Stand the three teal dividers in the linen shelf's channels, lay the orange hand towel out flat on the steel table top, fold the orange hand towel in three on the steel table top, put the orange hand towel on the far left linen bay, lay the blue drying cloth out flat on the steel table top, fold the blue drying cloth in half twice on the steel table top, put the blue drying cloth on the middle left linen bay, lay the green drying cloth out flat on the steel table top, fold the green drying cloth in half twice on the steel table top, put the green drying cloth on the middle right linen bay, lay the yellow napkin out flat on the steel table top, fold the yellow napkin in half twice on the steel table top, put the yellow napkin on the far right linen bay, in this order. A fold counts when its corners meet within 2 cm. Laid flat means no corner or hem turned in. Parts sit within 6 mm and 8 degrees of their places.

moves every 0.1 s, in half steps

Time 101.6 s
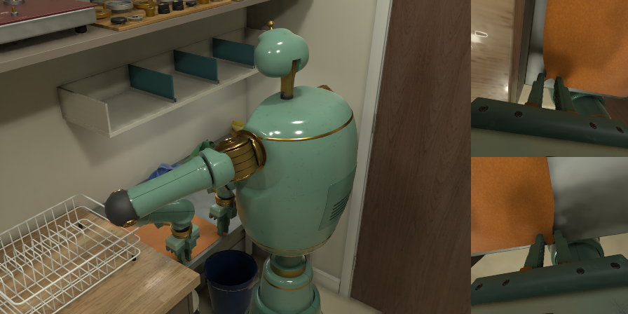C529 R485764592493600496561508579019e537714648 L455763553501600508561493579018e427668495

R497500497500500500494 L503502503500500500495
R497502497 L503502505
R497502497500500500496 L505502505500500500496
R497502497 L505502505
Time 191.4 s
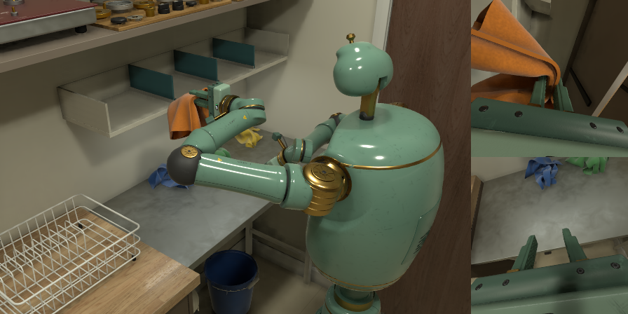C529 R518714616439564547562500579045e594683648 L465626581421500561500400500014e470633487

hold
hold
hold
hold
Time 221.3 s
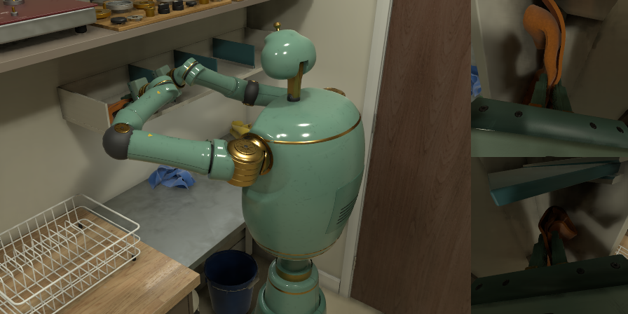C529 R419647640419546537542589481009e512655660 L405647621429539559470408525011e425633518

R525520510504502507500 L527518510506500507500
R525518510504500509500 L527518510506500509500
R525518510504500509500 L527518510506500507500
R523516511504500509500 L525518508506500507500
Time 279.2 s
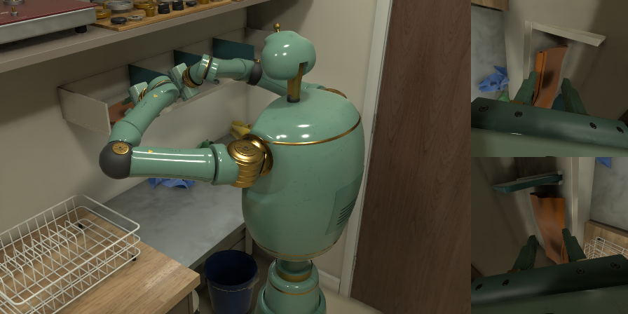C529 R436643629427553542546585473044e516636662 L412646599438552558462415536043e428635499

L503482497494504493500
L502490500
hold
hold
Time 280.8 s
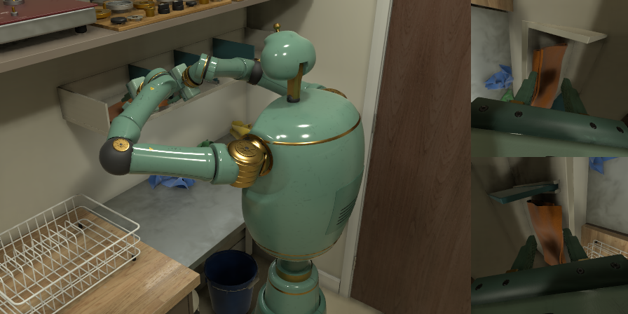C529 R438646632431558544549581468041e516636663 L412643598440556557460417539043e428634500

R510524522491512488500
R506526517491512488500
R503526512493510487500
R496526509496506491500
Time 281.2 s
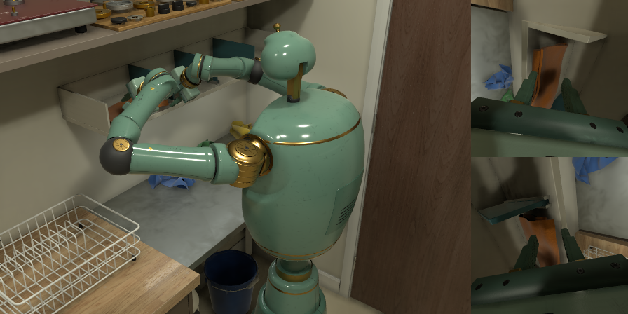C529 R439651636441567545553574459041e517635664 L412643598440556557460417539043e428634500

R493528506497502497503
R495530503
R497528505
R499528502500500502496
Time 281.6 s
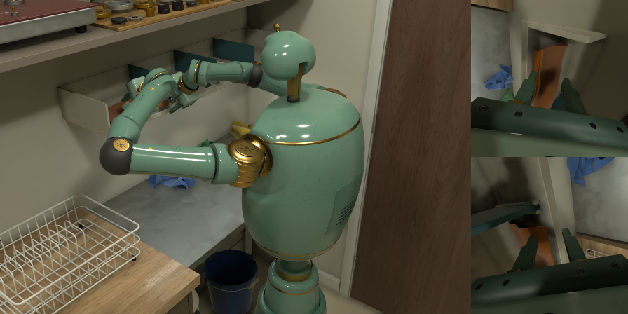C529 R437658637442569545554573458044e516639664 L412643598440556557460417539043e428634500

R500524500
R500518500
R500512500
R502506500
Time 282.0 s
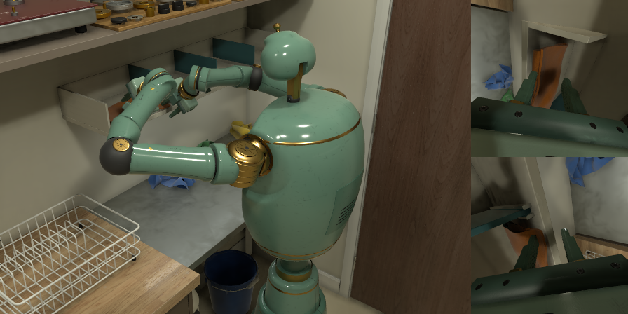C529 R437662637442568545553574458040e516642665 L412643598440556557460417539043e428634500

R502504500500500498500
hold
hold
R502502500500500498493
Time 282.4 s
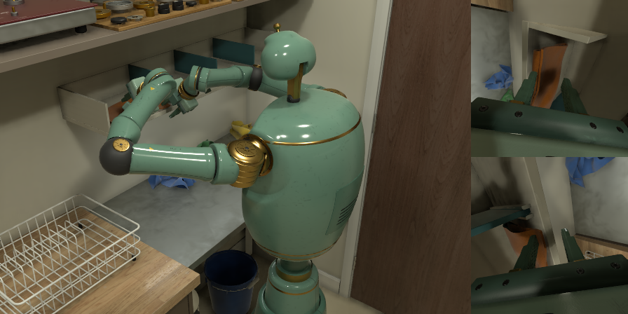C529 R437662637442568545553574458039e516642665 L412643598440556557460417539043e428634500

R504500499500500498487
R503500497
R503502497500500498493
R503500497
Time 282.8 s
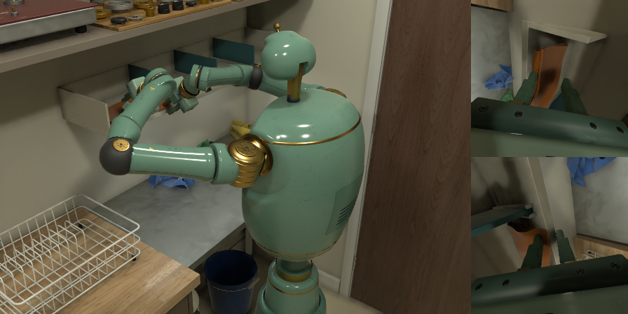C529 R438660637442567546553574458024e516641665 L412643598440556557460417539043e428634500

R505502495497500497493
R505500497
R505502497499500496492
R503500497
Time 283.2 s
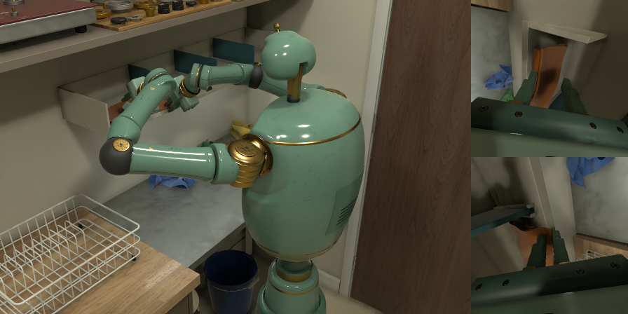C529 R438659637442567546553574458013e517640665 L412643598440556557460417539043e428634500

R503502495500498498494
R503500495
R503502497
R501502498
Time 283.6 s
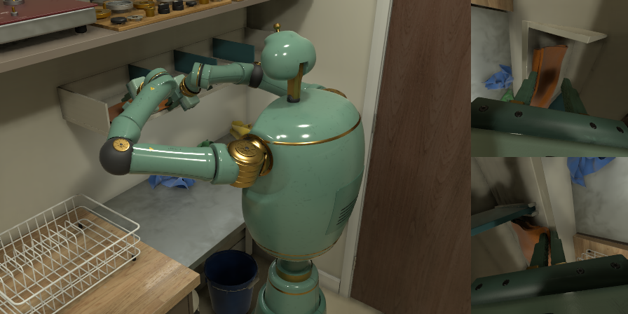C529 R439658636441567545553574459006e517639665 L412643598440556557460417539043e428634500

R500500500
hold
hold
hold
R500496498
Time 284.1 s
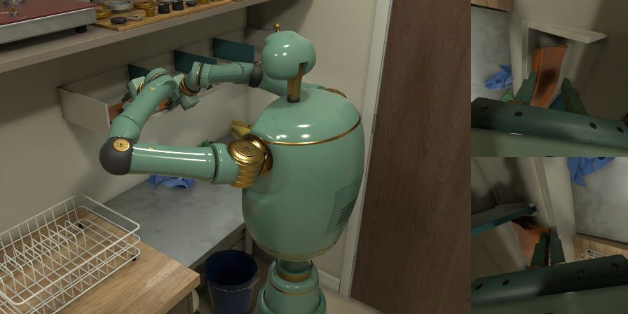C529 R439658637442568545553574458005e517639665 L412643598440556557460417539043e428634500

R500490500
R498484500500500498495
R496478501
R493476504501500504500e497498495
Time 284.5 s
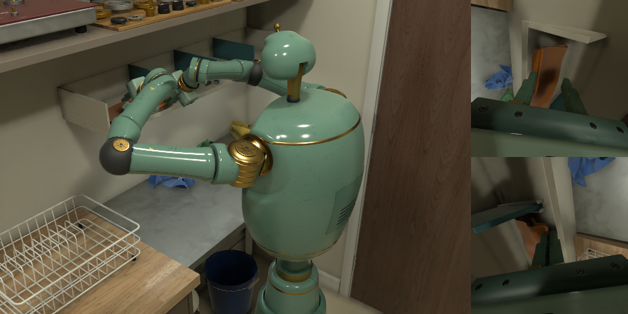C529 R438654637442568545554573458003e516637664 L412643598440556557460417539043e428634500

R490476509504500507500e497502497
R485478514509500510500e498506499
R481482515512500515500
R480486518513500517500
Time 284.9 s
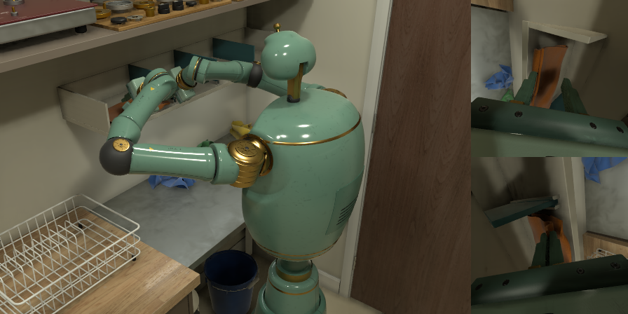C529 R434650640437560549547580463003e516638663 L412643598440556557460417539043e428634500

R478486520513500517500
R476492521509500510500
R476498521
R479502516
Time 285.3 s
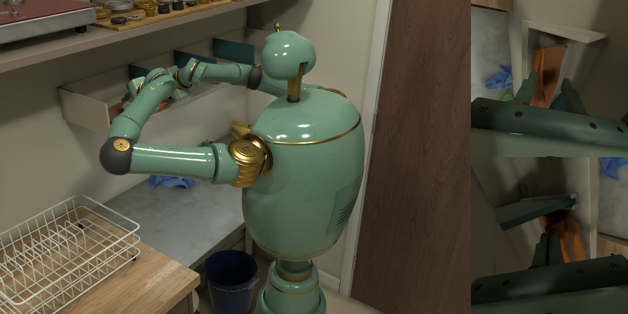C529 R429649644434554552542584467003e515641663 L412643598440556557460417539043e428633500

R486504512
R497510503
R505514497
R509514494
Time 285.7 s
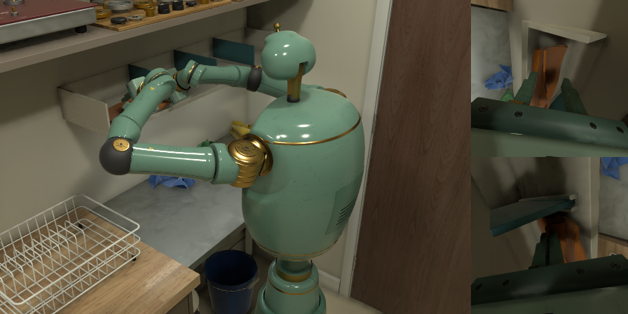C529 R428652645433553552542585467003e515642664 L412643598440556557460417539043e428634500

R509512494
R505508497
R504504499
hold
hold
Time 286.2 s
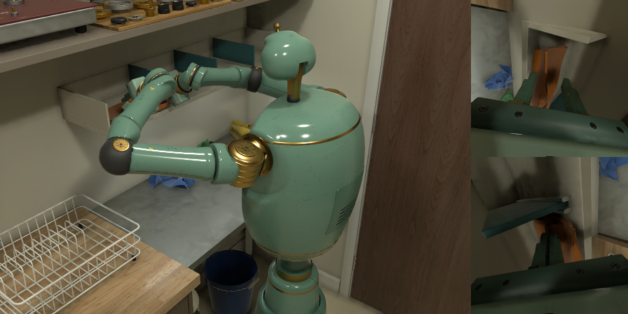C529 R429653644433553552542585467003e516643664 L412643598440556557460417539043e428634500

hold
R500494500
R500488500
R498480499500500498500
R498474499498500499500
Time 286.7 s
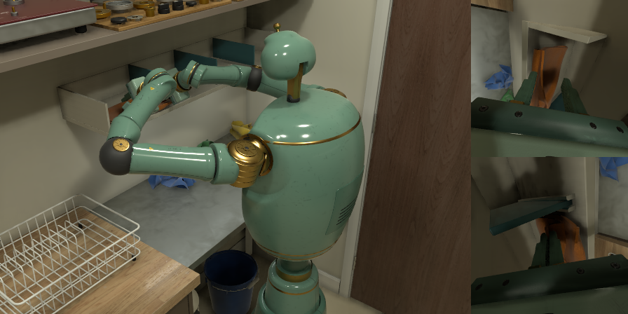C529 R428651644434554552543584467003e515642663 L412643598440556557460417539043e428634500

R496468501498500499500
R494466501
R492468502500500498500
R491470504
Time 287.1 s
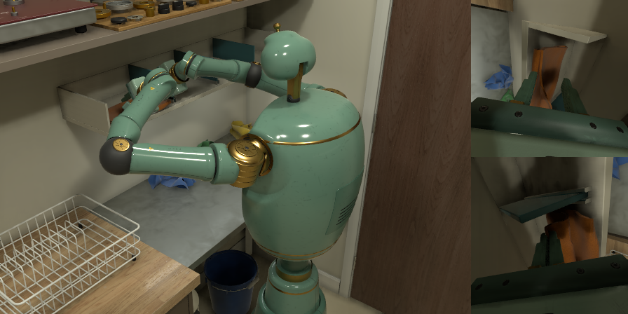C529 R427644644435556551544583466003e514638661 L412643598440556557460417539043e428634500

R489470507
R487470507
R485472508
R486474510
